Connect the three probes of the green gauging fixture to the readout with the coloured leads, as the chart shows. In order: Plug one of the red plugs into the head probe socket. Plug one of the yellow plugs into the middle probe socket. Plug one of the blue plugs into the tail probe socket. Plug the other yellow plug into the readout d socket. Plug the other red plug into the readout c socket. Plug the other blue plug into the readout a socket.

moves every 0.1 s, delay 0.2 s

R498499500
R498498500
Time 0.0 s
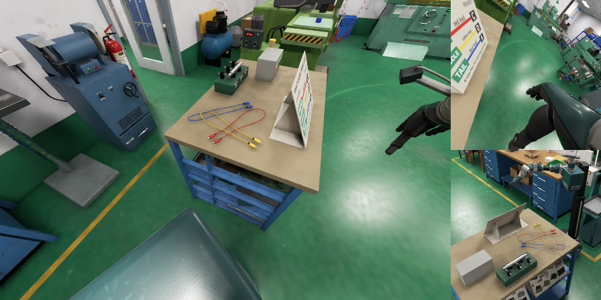C551 R617574322500600500576500565096t515488623i521606624m504606625r487607622l472604602e610551227 E549551

R498493500e500494500
R499485500e500486500
R499478500e500480500
R498474500e500477501
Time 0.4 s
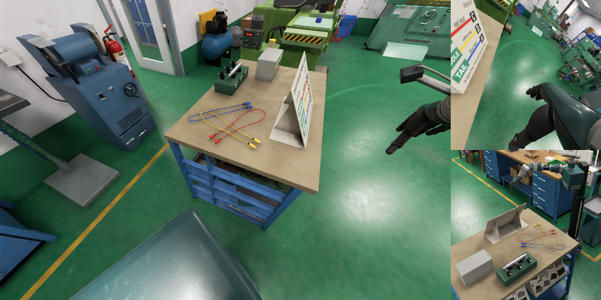C551 R617573322500600500576500565096t515488623i521606624m504606625r487607622l472604602e610551227 E549551

R498471500e500474501
R498472500e500474501
R499475500e500476500
R499477500e500478500
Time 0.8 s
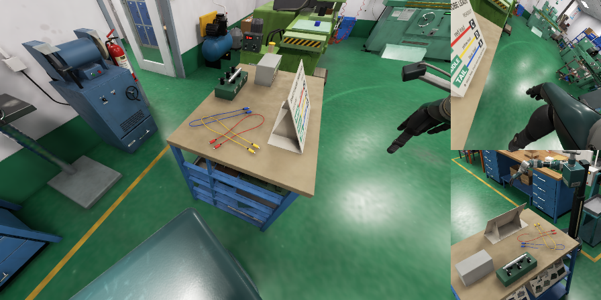C551 R617572322500600500576500565096t515488623i521606624m504606625r487607622l472604602e610552227 E549551

R499477500e500478500
R498478500e500479500
R498478500e500479500
R498478500e500479500
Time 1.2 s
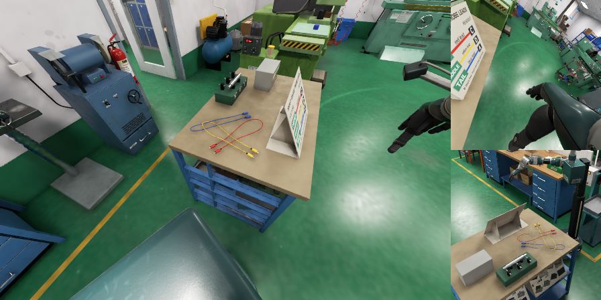C551 R617572322500600500576500565096t515488623i521606624m504606625r487607622l472604602e610552227 E549551

R498477500e500479500
R498478500e500479500
R498483500e501481499
R498489500
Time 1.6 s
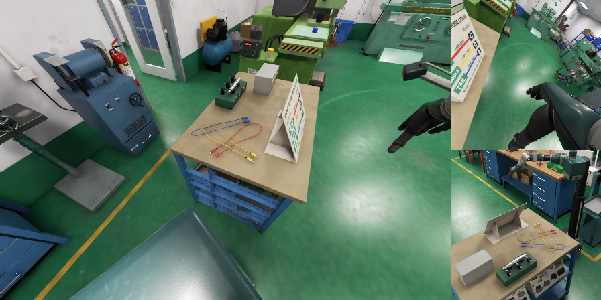C551 R617572322500600500576500565096t515488623i521606624m504606625r487607622l472604602e610552227 E549551

hold
Re500500500
hold
hold
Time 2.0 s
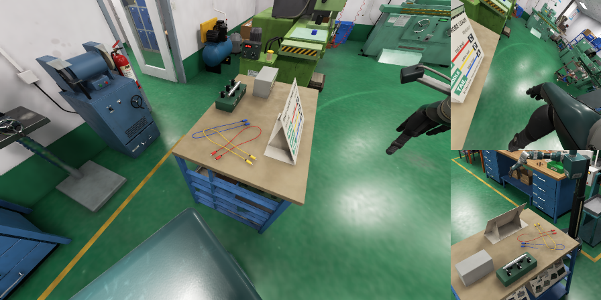C551 R617573322500600500576500565096t515488623i521606624m504606625r487607622l472604602e610551227 E549551

hold
B499502500
B497508500
B494519500
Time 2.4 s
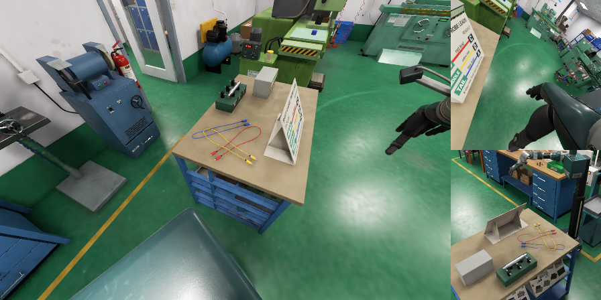C551 R617574322500600500576500565096t515488623i521606624m504606625r487607622l472604602e610551227 E549551

B489531500
B485542500
B482550500
B480557500
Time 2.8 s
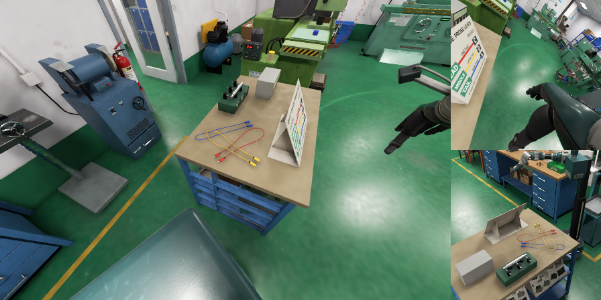C551 R616574322499600500576500565096t515488623i521606624m504606625r487607622l472604602e610551227 E549551

B478562500
B477565500
B477566500
B477564500
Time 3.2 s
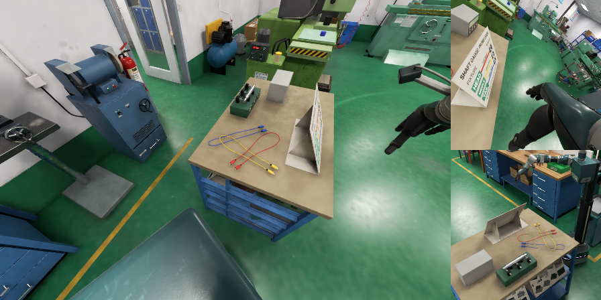C551 R617573322500600500576500565096t515488623i521606624m504606625r487607622l472604602e613551226 E549551

B479560500
B481555500
B484547500
B486538500
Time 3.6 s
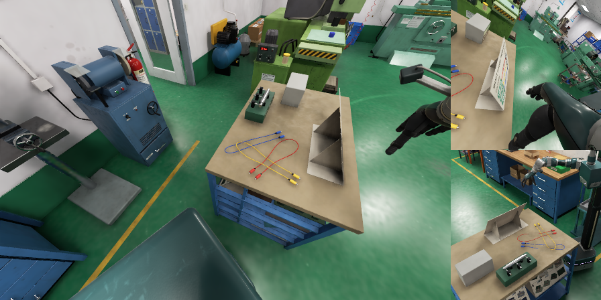C551 R617573322500600500576500565096t515488623i521606624m504606625r487607622l472604602e613551225 E549551

B490527500
B494516499
hold
hold
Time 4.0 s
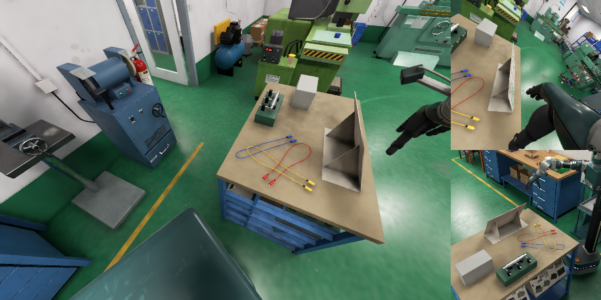C551 R618573321500600500576500565096t515488623i521606624m504606625r487607622l472604602e612551226 E549551

hold
hold
hold
hold
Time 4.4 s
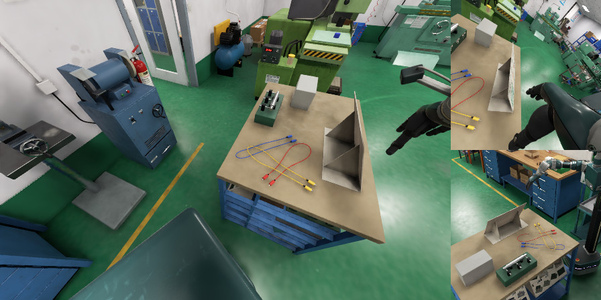C551 R617574322499600500576500565096t515488623i521606624m504606625r487607622l472604602e610551227 E549551

hold
R499500500
hold
hold
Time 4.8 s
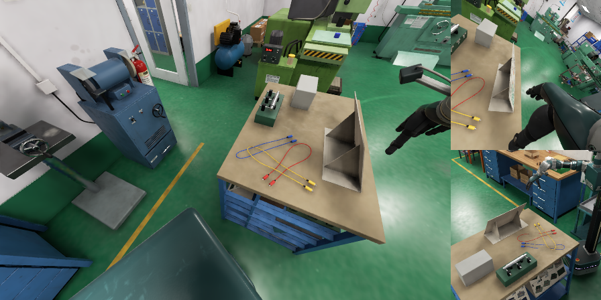C551 R617573322500600500576500565096t515488623i521606624m504606625r487607622l472604602e610551227 E549551

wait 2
R497501500500499501500
R495504500501499503500
R494508499502499506500
R493510499503498508500e503505491
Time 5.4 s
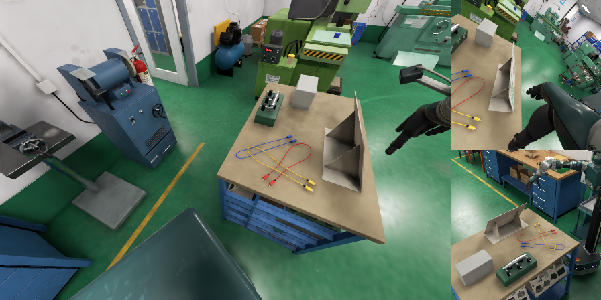C551 R617574322499600500575501566096t515488623i521606624m504606625r487607622l472604602e610551227 E549551

R491512498504497510500
R489513497504497512500e503508487
R486515497505497514500
R485515496507497516500e503511482
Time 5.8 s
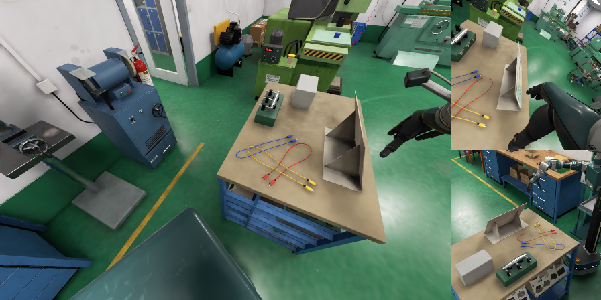C551 R614577321489599504573506568096t515488623i521606624m504606625r487607622l472604602e611553224 E549551

R483515495508498519500
R482513494509499521500e502512478
R481512493509499523500e502513476
R482507492511501524500e501513473
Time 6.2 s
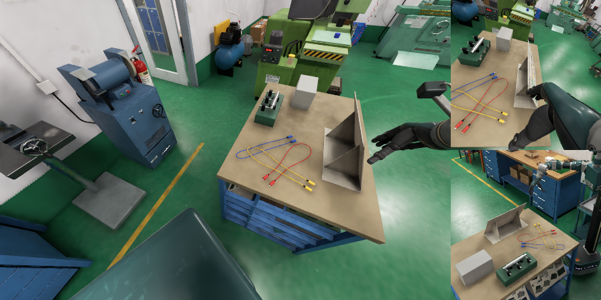C551 R608584320466593512568516572096t515488623i521606624m504606625r487607622l472604602e612559217 E549551

R483505490512503526500e500516471
R486499490513505528500e498515468
R489496488513507530500e497515467
R494491487514510531500e496513465
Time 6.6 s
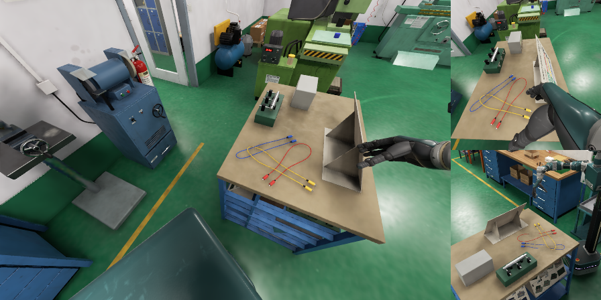C551 R600587318438574525562527574096t515488623i521606624m504606625r487607622l472604602e612564206 E549551

R501489486514513532500e494512463
R510486484513516533500e492510462
R519485482513519534500e490508461
R528488478512522535500e488506460
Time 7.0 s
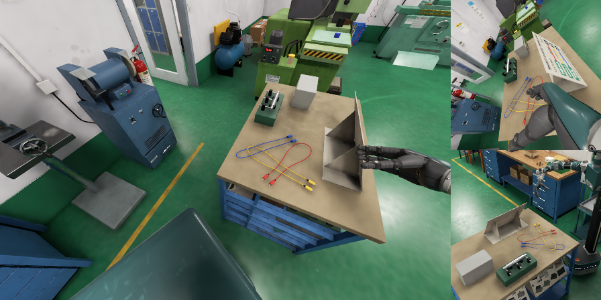C551 R598581313418529549557540572096t515488623i521606624m504606625r487607622l472604602e610570188 E549551

R537491474511526535500
R546496469509529534500e485500460
R553503464507531534500
R558511457505534534500e483492462
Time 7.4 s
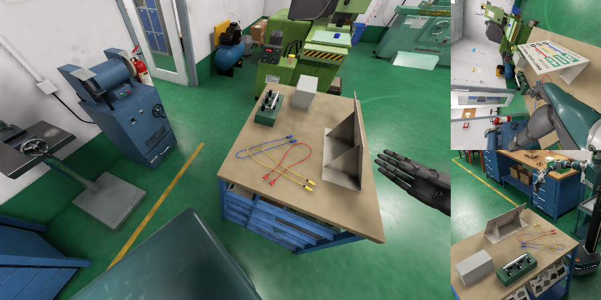C551 R609576306432487572556554563096t515488623i521606624m504606625r487607622l472604602e606572176 E549551

R560521448502537534500
R559531439499539533500
R554540430497540532500e479484466
R546547421494540531500
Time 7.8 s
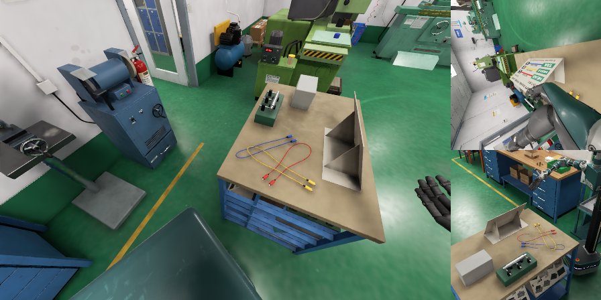C551 R635579289485460591550576541096t515488623i521606624m504606625r487607622l472604602e599568160 E549551

R535553412490541531500
R522554404488541530500
R507555399485541530500
R494550399484540529500
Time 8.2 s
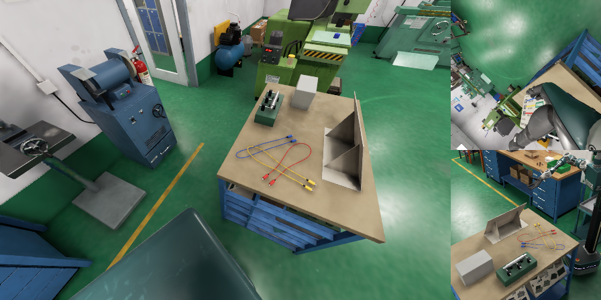C551 R659601252559481578521597508096t515488623i521606624m504606625r487607622l472604602e588556145 E549551

R486542407485537528500e486473490
R485532420489534526500
R485525433493532524500
R483519444495531523500
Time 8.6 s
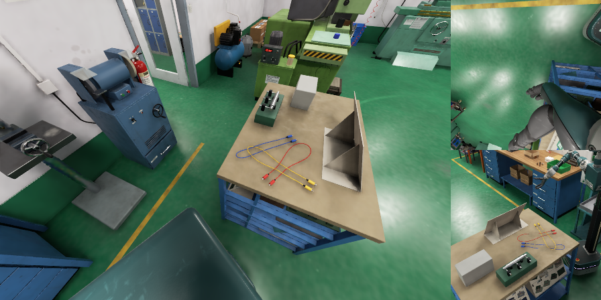C551 R659621215589520542484598487096t515488623i521606624m504606625r487607622l472604602e583548140 E549551

R477515450496529523500
R472511457498527523500
R468508464499525522500
R466504471500523522500
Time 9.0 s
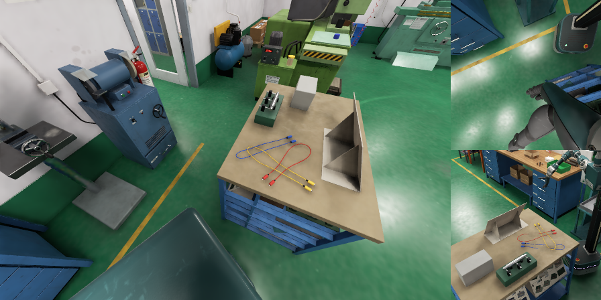C551 R651632187585552500448585494096t515488623i521606624m504606625r487607622l472604602e580543138 E549551

R466501477501521522500
R467498483502520521500
R469497489503518520500
R471495493505516519500
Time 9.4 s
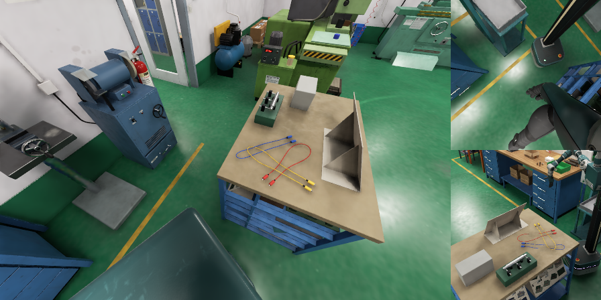C551 R637635173560575475425565515096t515488623i521606624m504606625r487607622l472604602e578540137 E549551

R474492497506514518500
R477490499506513517500
R479489502506512515500
R481489503507511514500
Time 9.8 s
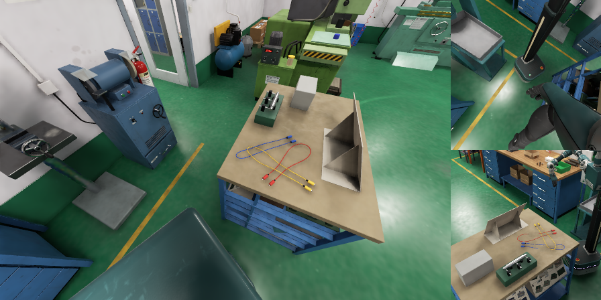C551 R624633169531590469416541536096t515488623i521606624m504606625r487607622l472604602e577538137 E549551

R483488504507509512500
R486488505506508511500
R489489505506507509500
R491490505506506508500
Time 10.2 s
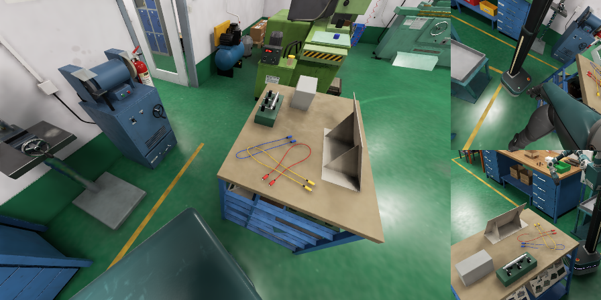C551 R615629170507597475417520552096t515488623i521606624m504606625r487607622l472604602e576536136 E549551

R492491505505505507500
R493492504504504505500
R495493503503503504500
R496495502502502503500
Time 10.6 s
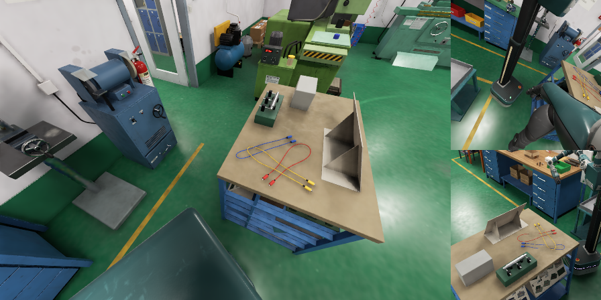C551 R611625172494598483421505560096t515488623i521606624m504606625r487607622l472604602e575536136 E549551

R498497502
hold
hold
hold
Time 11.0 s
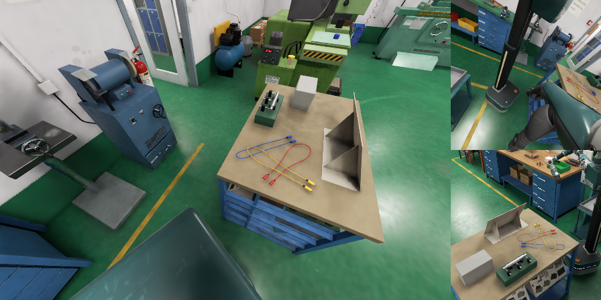C551 R610623173489598486422500563096t515488623i521606624m504606625r487607622l472604602e574536136 E549551

hold
hold
R497499501
hold
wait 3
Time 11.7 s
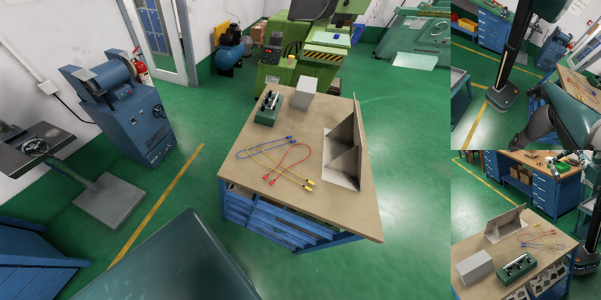C551 R609623174489598486422500563096t515488623i521606624m504606625r487607622l472604602e574535135 E549551

B500505499
B499512498
B498522496
B498530494
B497539492
B497546491
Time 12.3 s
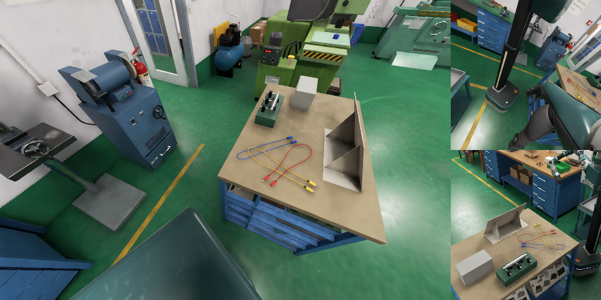C551 R609623174489598486422500563096t515488623i521606624m504606625r487607622l472604602e573535136 E549551

B496553490
R499500500 B496559489
B496564488
B496568487
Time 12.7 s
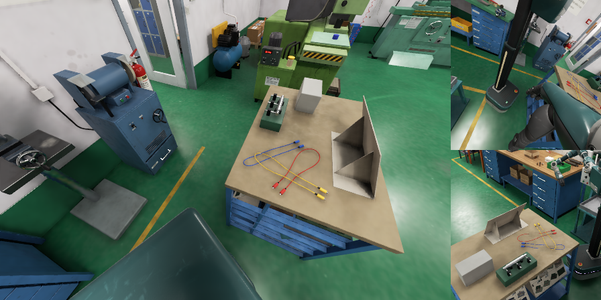C551 R609623174489598486422500563096t515488623i521606624m504606625r487607622l472604602e574535136 E549551

B496571486
B495573485
B495574485
B495575485
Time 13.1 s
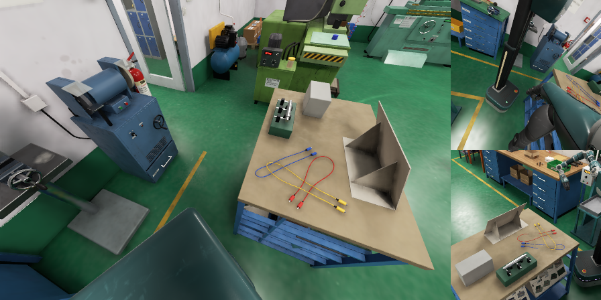C551 R609623174489598486422500563096t515488623i521606624m504606625r487607622l472604602e571535138 E549551

B495574486
B495573486
B496569487
B496566487
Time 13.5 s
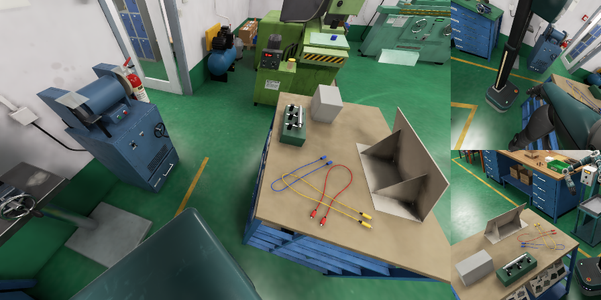C551 R609623174489598486422500563096t515488623i521606624m504606625r487607622l472604602e574535136 E549551

B496560488
B496555489
B497548491
B497541492
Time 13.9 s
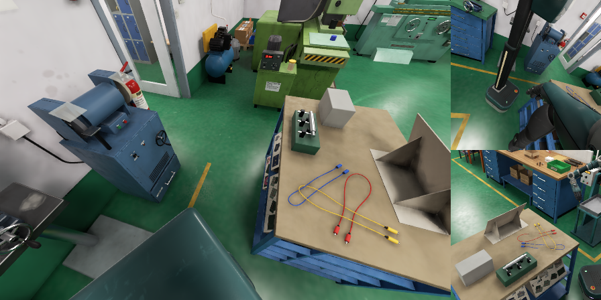C551 R610623173489598486422500563096t515488623i521606624m504606625r487607622l472604602e575536135 E549551

B498533494
B498525495
B499517497
hold
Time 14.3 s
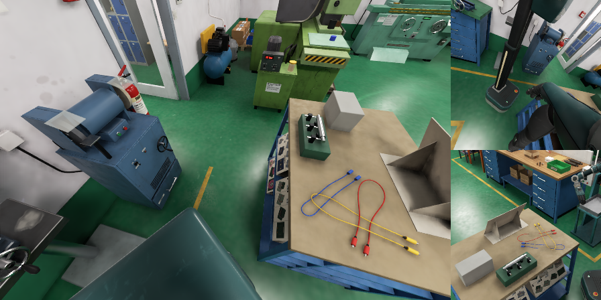C551 R610623173489598486422500563096t515488623i521606624m504606625r487607622l472604602e575536135 E549551

B503504500
B509506500
B517513500
B526520500
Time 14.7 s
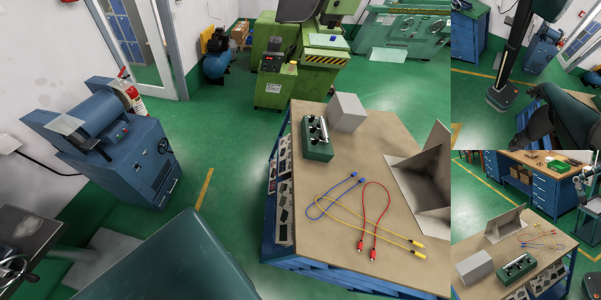C551 R610623173489598486422500563096t515488623i521606624m504606625r487607622l472604602e575536135 E549551

B534527500
B540532500
B545536500
B550539500
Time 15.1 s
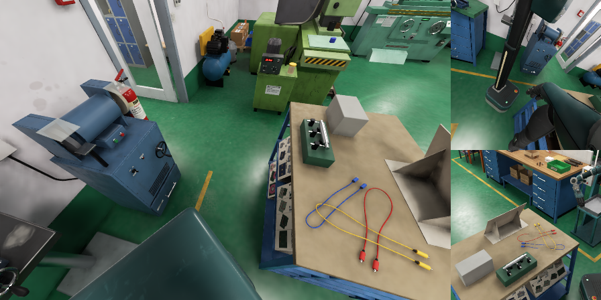C551 R609623174489598486422500563096t515488623i521606624m504606625r487607622l472604602e574535137 E549551

B554542500
B556544500
B557545500
B558545500
